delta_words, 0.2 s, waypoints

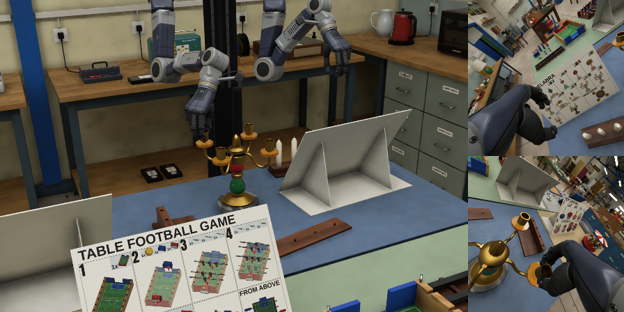R -111 572 1547, -1 100 0, -46 -1 -89, 20, tips 15 28 124, 24 63 125, 7 63 126, -10 43 56, -22 42 51. L 332 443 1783, 0 100 0, -46 0 89, 44, tips 15 -17 124, 24 -76 125, 6 -76 125, -10 -40 66, -22 -39 60. Base. Camera 811, -1 39 92, 100 3 0

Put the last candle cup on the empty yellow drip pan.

R right 0 cw 27 tipleft 1 close 14t502517495i498493497m499491496r500500500l500500500 L right 0 tipaway 0t501501500i500500500m500500500r500500500l500500500 B500500500
